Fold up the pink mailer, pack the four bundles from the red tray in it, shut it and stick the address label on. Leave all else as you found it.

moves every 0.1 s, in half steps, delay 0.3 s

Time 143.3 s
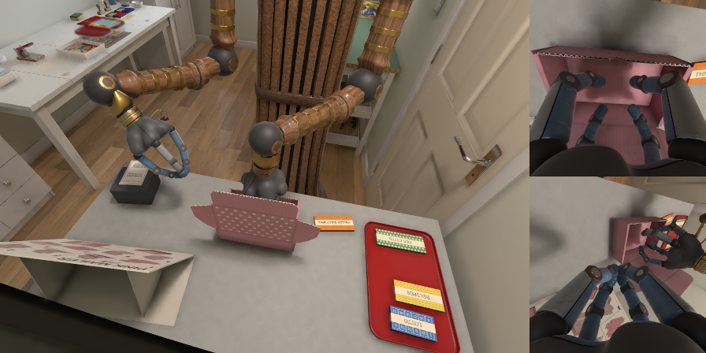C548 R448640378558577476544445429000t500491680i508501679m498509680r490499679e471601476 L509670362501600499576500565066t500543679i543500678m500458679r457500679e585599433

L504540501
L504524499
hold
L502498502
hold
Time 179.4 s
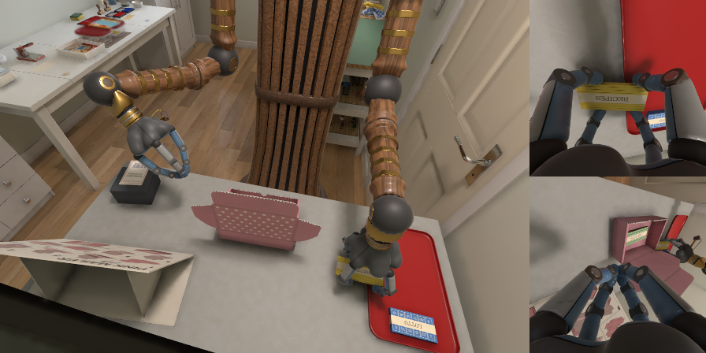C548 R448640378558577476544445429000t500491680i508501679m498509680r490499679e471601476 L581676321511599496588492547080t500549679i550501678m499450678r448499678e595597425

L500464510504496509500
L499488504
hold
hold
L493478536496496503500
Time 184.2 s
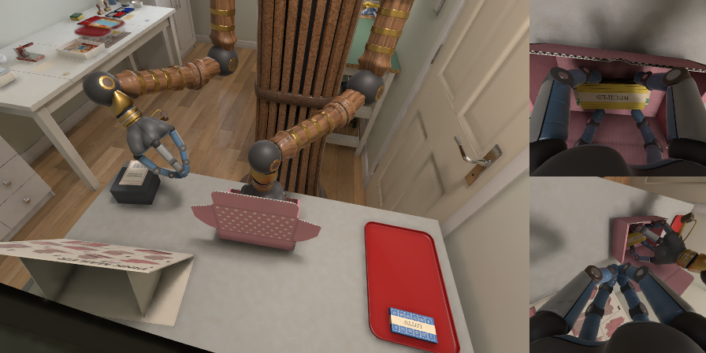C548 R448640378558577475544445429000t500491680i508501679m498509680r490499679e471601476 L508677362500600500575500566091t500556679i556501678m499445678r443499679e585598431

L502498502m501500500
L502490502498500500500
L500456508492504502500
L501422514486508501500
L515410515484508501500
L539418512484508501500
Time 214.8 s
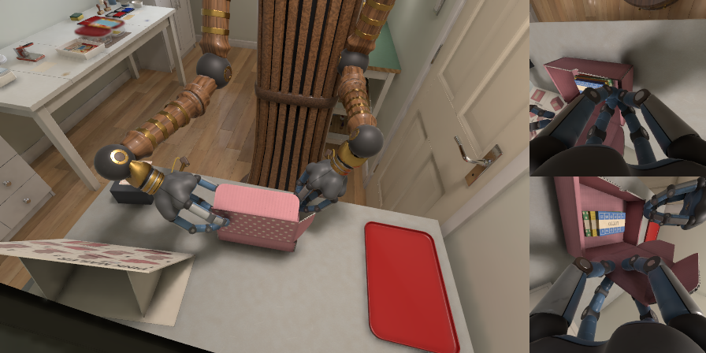C548 R479648345576564493541444428036t500481679i522499679m500537679r476500679e468596444 L539664368455589495574541554000t500506678i511500680m501492680r490498679e585599474

R508500498500504500500t500502500i499501500m500499500
R508500498500506500500t500509494i484501493m500485494r515499493
R508498500500506500500t500517488i473501484m500473487r527499485
R508498498498504500500t500523484i466501476m500467481r535499477
R508498498498504500500t500515489i478499484m501485492r524498484
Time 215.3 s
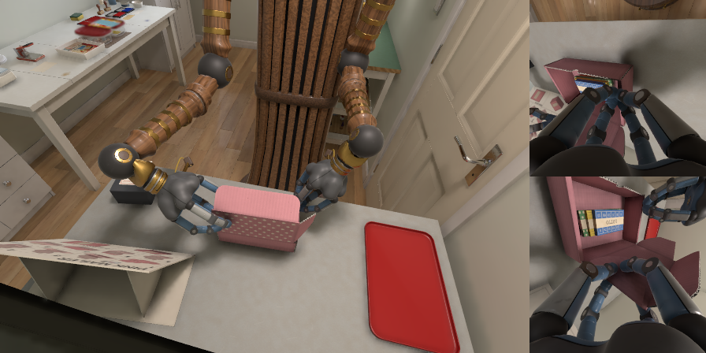C548 R481648344576564490537444426029t500487679i519499679m500536679r475501679e469596447 L539664367455589495574541554000t500506678i511500680m501492680r490498679e585599474

R506498499500504498500i479499485m503493497
R504498499500504498500t500516489i477498484m505492497r524496484
Rt500519487i474499481m505488494r527495481
Rt500521484i470499476m504484490r531494477
Rt499522483i469499475m505483490r532494476
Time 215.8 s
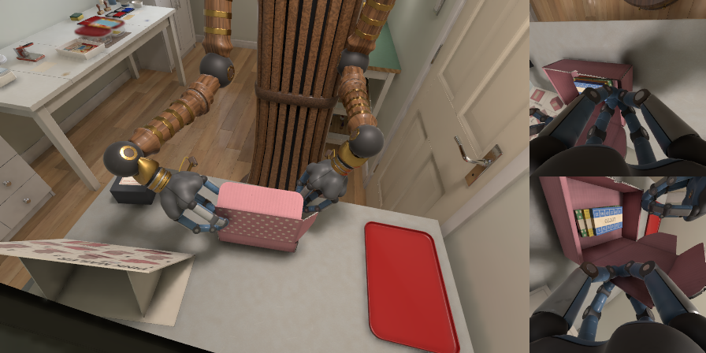C548 R482648343576564487534444425007t500493675i511501675m497519672r483502675e470597448 L539664367455589495574540554000t500506678i511500680m501492680r490498679e585599474

R502500502r532493476 L498506502t500472479i457500464m499543463r542502466
R502502502t499522483 L502488500500500502500t500485488i471500477m499527479r528502478
R500504502 L513466493501500506500t500509497i501500492m499497493r496502495
R501504504t499522482m505485491r532492476 L541452471503502514500t500524501i523500499m499482497r473502502
R499502504t499518486i475498481m506492496r525491482 L565450451506504519500t500527502i524499501m499472501r475501501
R498502502t499515489i479498486m506497500r521490486 L577452437507506523500t500521502
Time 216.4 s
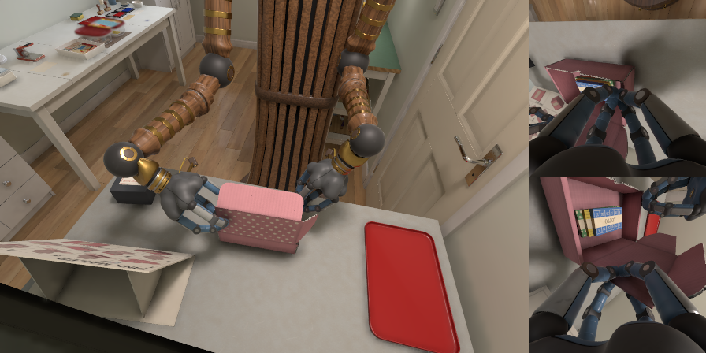C548 R482649343576564487534444425006t500493675i510502675m497519672r484502675e470597448 L540660367454588495573541554000t500509677i513501678m501492678r488499678e585599473

R500504500t499516489 L571456430507510523500
R500502502t498517487m506498499 L546468429506516517500
Rt498519486i477498484m506495498r523490484 L518478429506522511500m500498500
Rt498521483i474498480m506491495r527489480 L498486431505526505500
Rt498524481i471498477m507488493r530489477 L486488432503528504500
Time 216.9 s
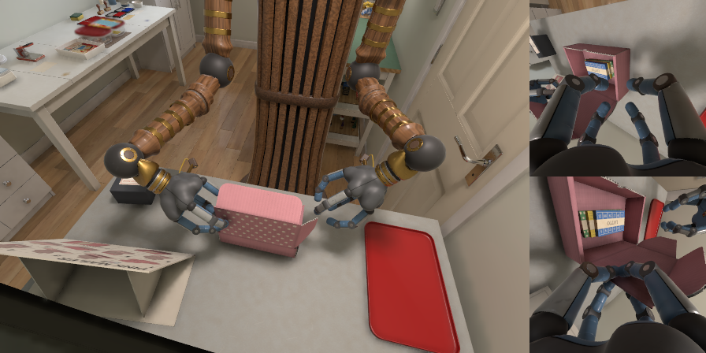C548 R482650343576564486534443425007t500493675i511502675m497519673r484502675e470597449 L556649350438579504569552551052t500536679i536500679m500464679r464500679e593601451

Rt498524480i469498475m507486492r532489475 L484490432501530504500
Rt498524480m507487493 L484490434501528504500
Rt498524480 L482492434503528504500
Rt498524480m507489494r532488475 L483492440503526504500
Rt497524480m508489494 L490492463500516502500
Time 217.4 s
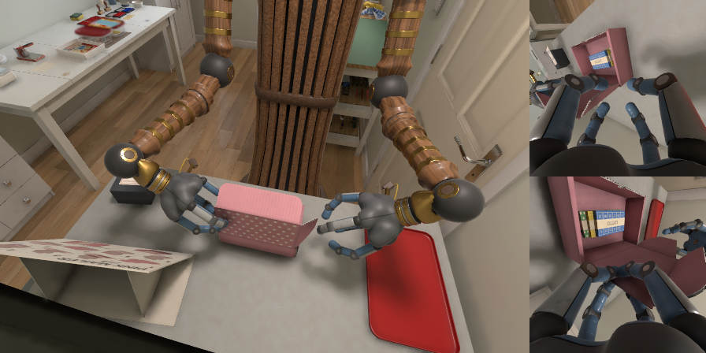C548 R482650343576564486534443425006t500493675i510502674m497519672r484502675e470597449 L553646331438575524578554533053t500536679i536500679m500464679r464500679e601595419

Rt497524480m508489495 L496496491498504500500
Rt497525480m508490495r532487475
Rt497525480
Rt497525479
Rt497525479m509491495r532486474
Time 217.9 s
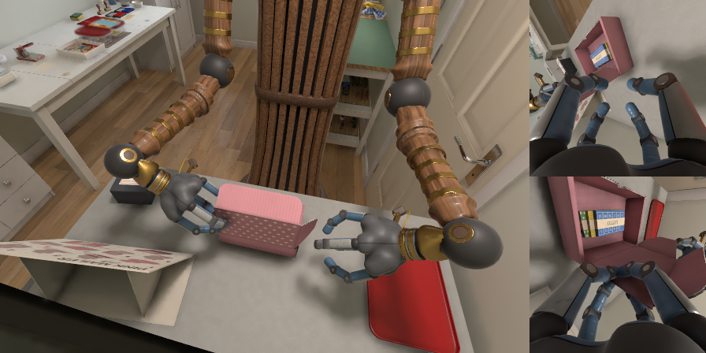C548 R482650343576564486534443425006t500493674i510502674m497519672r484502675e470597449 L551645323441574533580555523053t500536679i536500679m500464679r464500679e603589404

R500502500t497525479m509491496
R498502500t497525478 L500500502
Rt497525478m509492496r532485474
Rt496525478m510492496
Rt496526479r532485475
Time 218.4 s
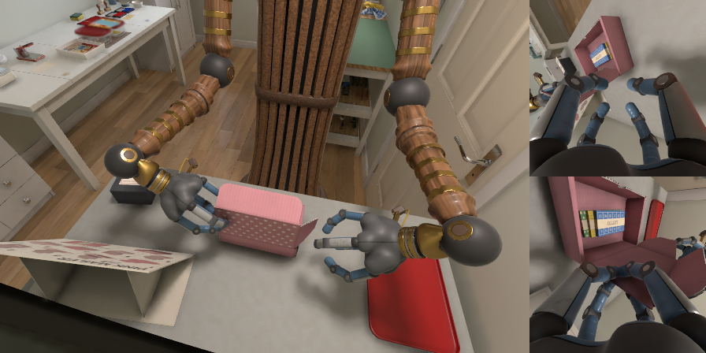C548 R482650343576564486534443425006t500494674i510502674m497519673r484502675e470597449 L551645323440574532580555524053t500536679i536500679m500464679r464500679e603589405

Rt496526479m510493497r531484475
Rt496526478 L486496503498502500500
Rt496526478 L462494504496506501500
Rt496526478m511494498 L447496511496508501500e491494488
Rt496526478r531483475 L449496519498508500500
Rt496526478 L458498525
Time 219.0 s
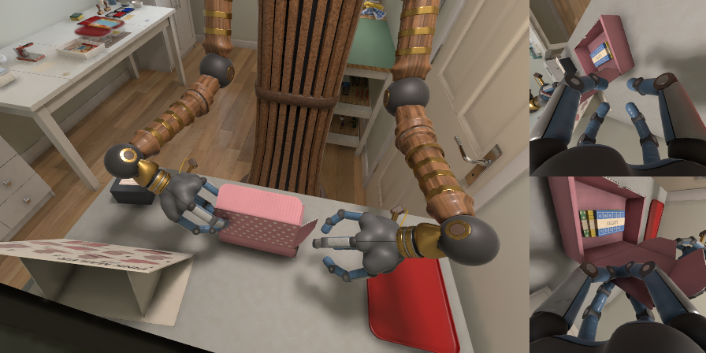C548 R482650343576564486534443425006t500494674i510502674m497519673r484502675e470597449 L547645323441574532581555521053t500536679i536500679m500464679r464500679e602589404

Rt496527477 L461498529
Rt496527477 L469504527503490504500i501500500
R500502502t495527477m512495498 L476512523510478508500
Rt495527477 L482518522517470511500
Rt495527477r531483476 L484520520517468511500i504497501
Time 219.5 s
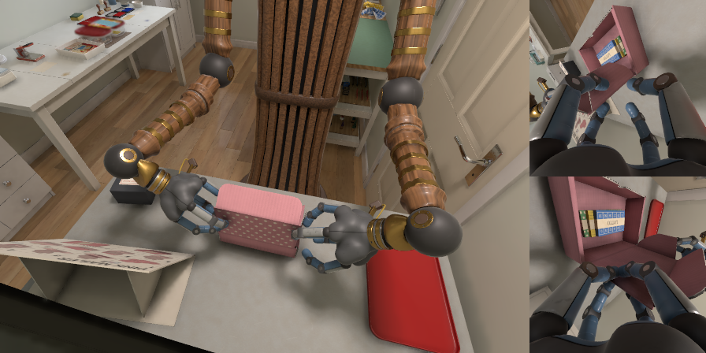C548 R482650343576563486534443425006t500494674i510502674m497519673r484502675e470597449 L536644329441573533580556521053t500536679i534501678m500464679r464500679e599591408

Rt495527477 L489516515512474508500
Rt495527476 L493508508507486505500i504497501
Rt495527476r531483475 L498500502502496502500i503497501m501500500
Rt495527476
Rt495527477 Li502497501
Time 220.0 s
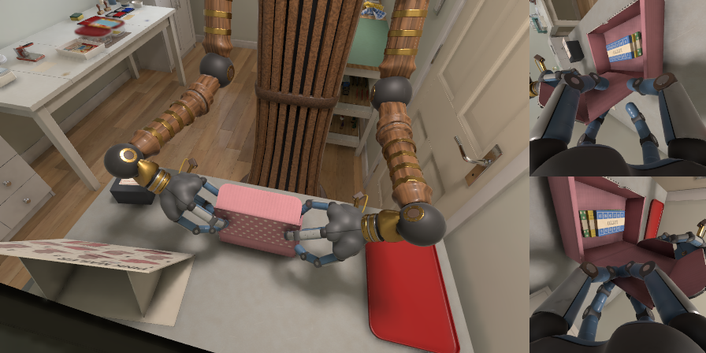C548 R482650343576563486534443425006t500494674i510502674m497520673r484502675e470597449 L532648332429565526569557544054t500536679i537501678m500463679r464500679e598594417

Rt495527477 Lt500496500i496499500r505500500
Rt495527476m513495498 L496500503500498500500
Rt495527476 L495500503500496500500t500496500i495499500r505500500
Rt495527477 L492500502500494500500t500496500i495499500r505500500
Rt495527477 L494500501t500496500i495499500r505500500
Rt495527477 L494500501498496500500t500496500i494499500r505500500
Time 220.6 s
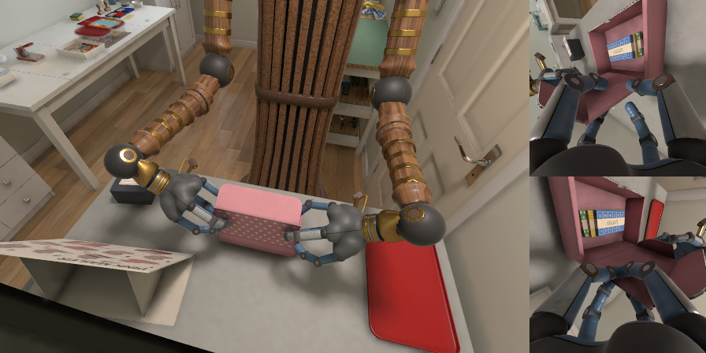C548 R481650343576563486534443425006t500494674i510502674m497520673r484502675e470597448 L532648332428565526568557545050t500533679i536501679m500463679r467500679e598595417

Rt495527477 L494500501498494500500t500496501i494499500r506500500
Rt495527477 L494500501t500496500i493499499r506500500
Rt495527477 L494500501500496500500t500495500i493499499r506500500
Rt495527477 L494500501500494500500t500494500i493499499r506500500
Rt495527477 L495500503t500495500i493499499r501500499
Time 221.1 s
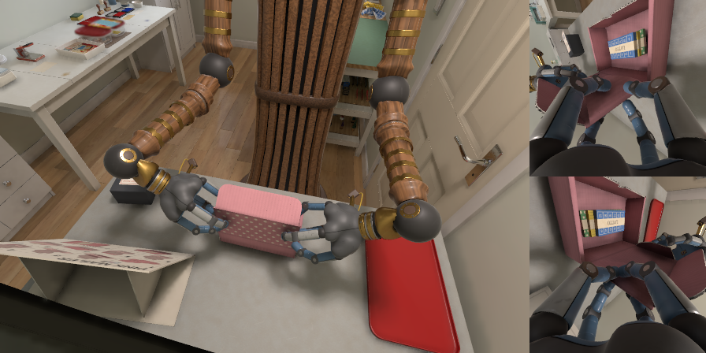C548 R481650343576563486534443425006t500494674i510503674m497520673r484502675e470597448 L530649332427565523566558548044t500527679i530501680m500463679r475500679e597595419

Rt495527477 L495500503500496500500t500495500i493499499
Rt495527477 L494500501500496500500t500495500i493499499
Rt495527477 L494500501500494500500t500495500i493499499
Rt495527477 L494500501t500495500i499499499
Rt495527477 L496500501500496500500t500495500
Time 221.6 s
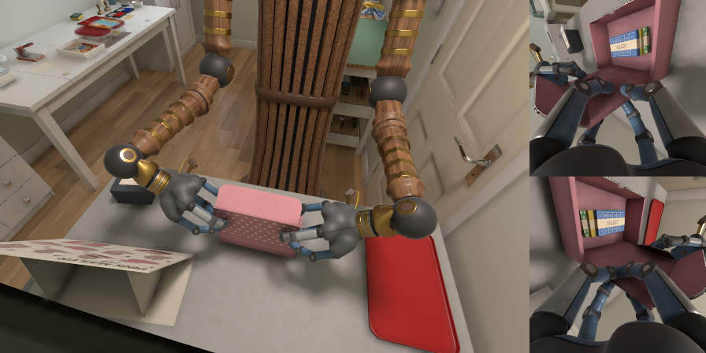C548 R481650343576563486533443425006t500494674i510503674m497520673r484502675e470597448 L529649332426565520564558550036t500519679i523501680m500463679r478500679e597596421

Rt495527477 L496500501500496500500t500495497i490499495m500509497r508500496
Rt495527477 L494500501498496500500t500485489i474499485m500525488r524501486
Rt495527477 L495500503498496502500t500476482i462499474m500537479r537501474
Rt495527477 L495498503500494502500t500476482i466499474m500531481r537501472
Rt495527477 L495498503t500480486i472501479m503516491r530502479
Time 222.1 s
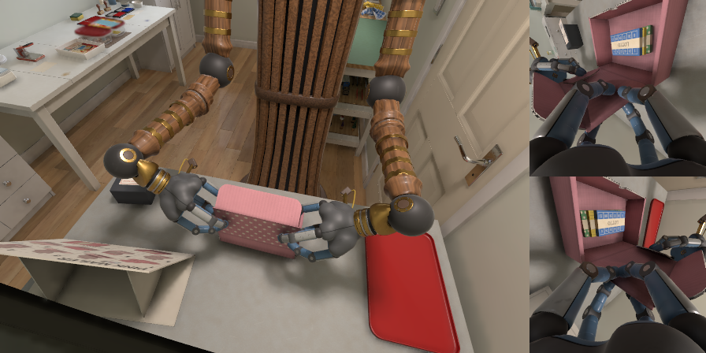C548 R481650343576564486533443425006t500494674i510503674m497520673r484502675e470597449 L527649332426565517562557553025t500513678i517501677m500468677r479499678e597596423

Rt495527477 L493498504500496500500t500478484i469501476m506515492r533503476
Rt495527477 Lt500478483i469501475m506514492r532505476
Rt495527477 L493498504t500479484m507515491
Rt495527477 L493500504498498500500i468501474r533506475
Rt495527477 Lm507514491
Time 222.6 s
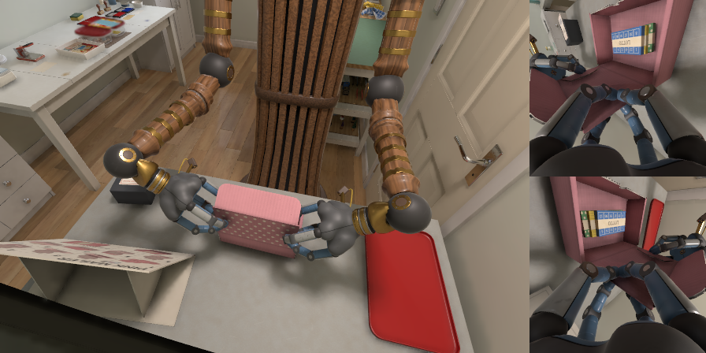C548 R481650343576563486533443425006t500494674i510503674m497520673r484502675e470597449 L527649332425564515560558555006t500508675i510500674m496483671r485497675e596597424

Rt495527477r531483476 Lt500478484m508514492
R500502502500498502500t498514490i483499489m504497499r518492489 L495498503t500478483m508513492r532507475
R493498504498496502500t500499500i499500500m500499500r501500500
R487496505498494502500i501500500m500501500r499500500 Lt499477483i467501473m508513493r532508476
R483494506498492502500t500499500i502500500m501502500r499499500
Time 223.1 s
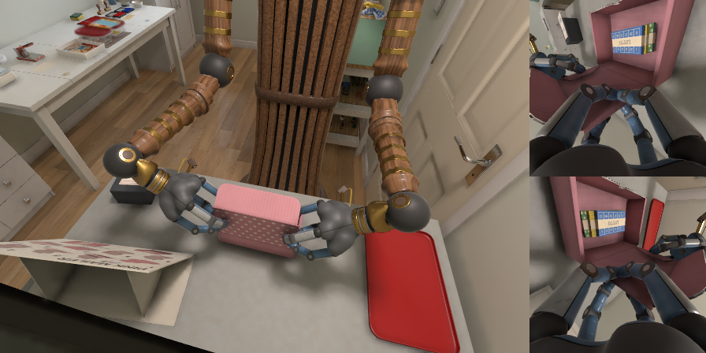C548 R481650343576564486534443425007t500493674i510503674m497520673r484502675e469597448 L526649332425564514560558555006t500508675i511500674m497483671r485498675e596597424

R477492505498490502500t500499499i501500499m501502500r499498499 Lt499477482i466501472m508512494
R468492503498484502500t500498499i501500499m501501499r498498499
R460492504498480502500t500485502i512499501m503511502r489498501 Lt499477482i466501471m509511494r531509477
R452496506500480502500t500478503i523499502m504523503r481498502
R443498510500486502500t500475503i525498503m503528504r478499503 Lt499477482i465501470m509510495r531510477
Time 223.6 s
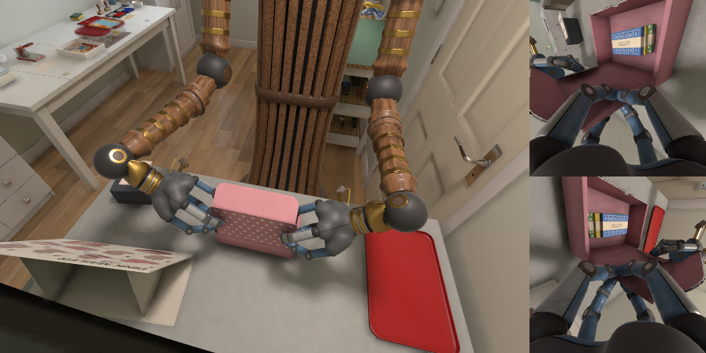C548 R475649344576565492542443429014t500490674i514502675m496524674r481502675e467595443 L526649332425564514560558555006t500508675i510500674m497483672r485498675e596597425

R438498515t500483502m501517502r486499502 Lt498476481i469500476m509511494
R450500517m500506501r494500501 Lt498480485i475500482m510503499r525511483
R475500509t500496501i502500501m500498501 Lt498480485i476500483m510502499r524511483
R496498503m500496501r500500501 Lt498481486m510501500r523512484
Ri500500501m500496501 Lt498481485i479501486m510498501r521513486
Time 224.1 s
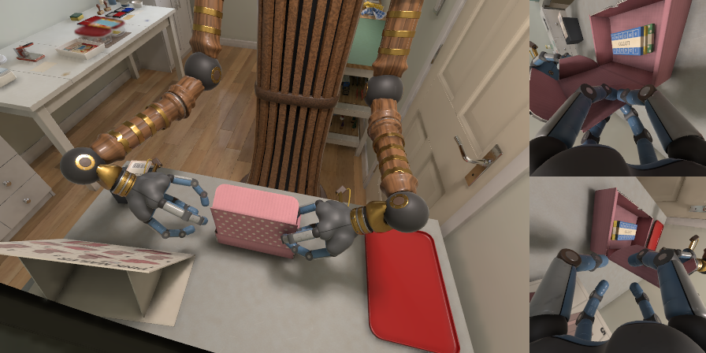C548 R460649347576565499549443434070t500461678i540500678m500550678r459500678e461592436 L526649332425564514560558555007t500508675i511500674m497482672r485498675e596597425

Rm500496500 Lt498480485
Rm500495500 Lt498480484
Rm500495500 Lt498480484
R501496504 Lt497479484r521514486
Lt497479484
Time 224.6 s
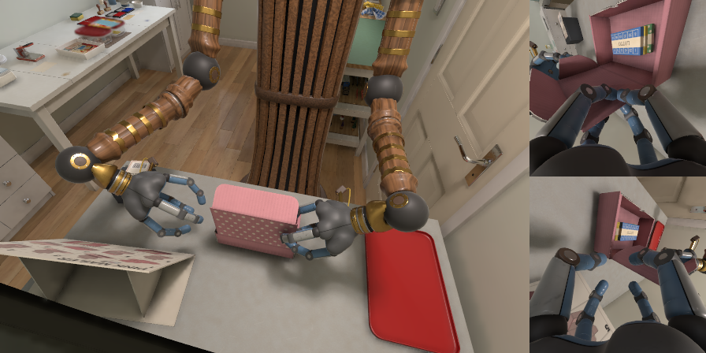C548 R460649347576565500549443434065t500459679i541500679m500544679r459500679e460591436 L526649332425564514560558555009t500508675i511499674m499480673r485498675e596597425

Lt497479484
Lt497477481i475501482m508505498r525514482
Lt497475479i472501479m508508496r528514479
R501498506500502500500t500503500i497500500m500497500r503500500 L502498502t498479484i477501484m504508497r525506483
R498492527498512509500t500505500i494500500m500494500r506500500 L508496500500506500500t499493495i492500495m502502499r508504495
R494486550495522517500t500505500 L516496497498514498500t500501500i501500500m500499500r499500500
R495484562492526520500t500505500i494500500m500494500r506500500 L520494496498518498500t500501500m501498500r498501500
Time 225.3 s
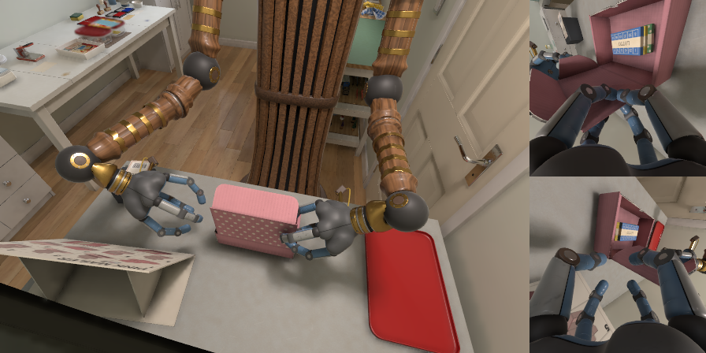C548 R460648347576565499549443434061t500460679i540500679m500540679r459500679e461592437 L526649332425564514560558555009t500508675i511499674m499480673r485497675e596597425

R501486563492526520500t500505500i494500500m500494500r506500500 L523494495498518498500t500501500i502500500m501497500
R516498566494522522500t500505500i494500500m500494500r506500500 L530496488498522498500t500501499i502500499m502497500r499501499
R535512568497518523500t500505500i494500500m500494500r506500500 L537498480500524498500t500508500i507500501m503492501r494501500
R557526566501512522500t500505500i494500500m500494500r506500500 L548498478500520498500t500520501i517500503m505481504r485502502
R570534559504506520500t500505500i494500500m500494500r506500500 L556496482500512498500t500524500i526501503m505471504r479502502
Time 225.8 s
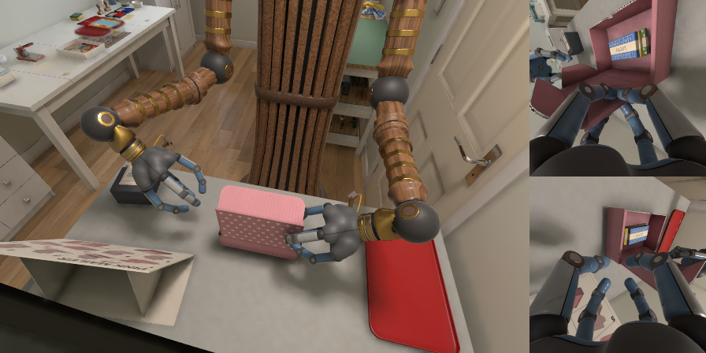C548 R459646362559578480544448427043t500469679i531500679m500531679r468500679e471600465 L531649330428565525568558544016t500512676i514499675m496477674r482497676e598594415

R568532543503504516500t500505500i494500500m500494500r506500500 L557484488498502492500t500522502i526501502m503473503r482502502
R559528526502502512500t500505500i494500500m500494500r506500500 L550466494497494486500t500511502i514500502m500488502r490501502
R549528510502500508500t500505500i494500499m500494499r506500499 L529446500495488478500i504500501m499500501
R541526500501500506500t500505500i493500499m500493499r507500499 L504432501492484471500i498500501m499506501
R522516499t500505500i494500500m500494500r506500500 L495426503491482469500i498500500m499506500
